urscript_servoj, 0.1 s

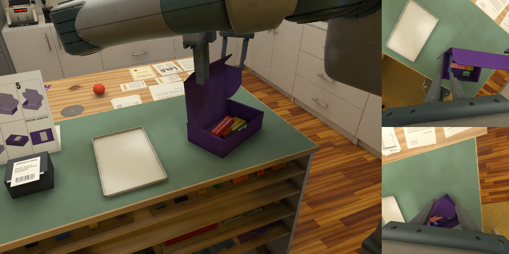R joints 65 26 -70 83 -107 89 -97, 683 -114 206, -4 16 -99, -52 -85 -11, 64. L joints 75 39 -81 122 -102 91 -68, 525 137 280, 1 -7 -100, 51 -86 7, 26. Torso joints 933. Base. Camera -184 626 662, 71 -44 -55, -54 -84 -3
servoj([1.1406, 0.4562, -1.2179, 1.4535, -1.8607, 1.5564, -1.6897]) # right
rq_move(128) # right
servoj([1.3043, 0.6752, -1.4179, 2.1273, -1.7801, 1.5942, -1.1797]) # left
rq_move(203) # left
set_torso([0.933])
set_base([0.000, 0.000, 0.0000])

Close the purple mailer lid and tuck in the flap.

servoj([1.1408, 0.4554, -1.2182, 1.4511, -1.8608, 1.5561, -1.6909]) # right
servoj([1.2618, 0.8014, -1.3826, 2.1424, -1.7823, 1.5391, -1.1100]) # left
rq_move(173) # left
set_base([0.000, 0.000, -0.0002])
